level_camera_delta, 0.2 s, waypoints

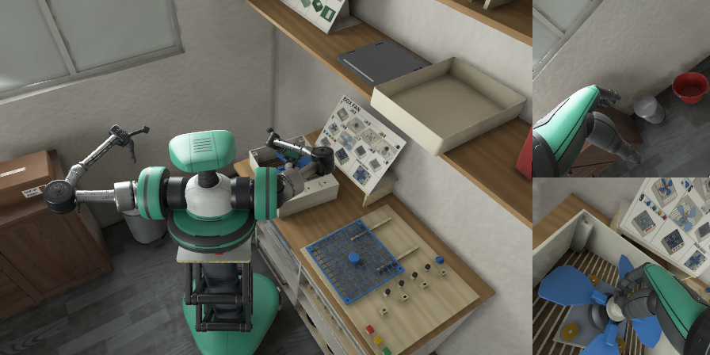R 118 1393 1358, 0 100 1, 96 0 29, 0, tips 23 51 118, 23 59 125, 6 60 124, -10 43 56, -22 42 50. L -611 1176 1213, 0 100 0, 42 0 -91, 96, tips 15 12 123, 21 -106 124, 4 -106 125, -13 -107 122, -28 -104 102. Base. Camera 2271, 0 74 67, 100 1 0

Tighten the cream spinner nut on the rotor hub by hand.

R498501497499514501500t492491504i500497499m500497499r500500500l500500500 L500500499 B500500500
